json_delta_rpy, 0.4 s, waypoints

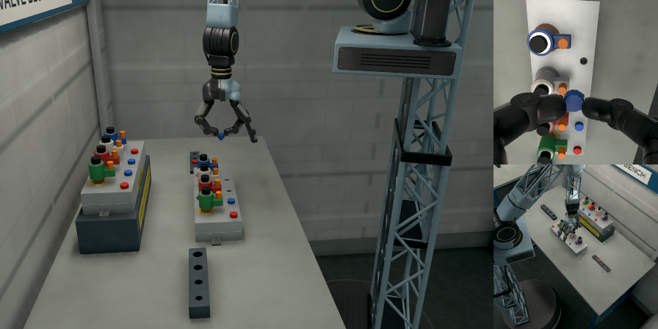R 493 158 214, 1 0 -100, -94 -33 0, 14, tips 0 -21 158, 30 95 176, 0 16 161, -30 95 176. Base. Camera 123 1445 684, 20 -90 -39, -97 -23 1

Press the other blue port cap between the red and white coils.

{"arm": {"position": {"x": -27.9, "y": 45.5, "z": -27.5}, "rotation": {"roll": 0.1, "pitch": 0.2, "yaw": 0.1}, "grip": 0.00, "thumb": {"thumb_x": 0.0, "thumb_y": 4.8, "thumb_z": -2.3}, "index": {"index_x": 0.0, "index_y": -0.4, "index_z": 0.2}, "middle": {"middle_x": 0.0, "middle_y": -7.1, "middle_z": -3.2}, "ring": {"ring_x": 0.0, "ring_y": -0.4, "ring_z": 0.2}}, "base": {"forward": 0.1, "left": 0.1, "turn_left": 0.0}}
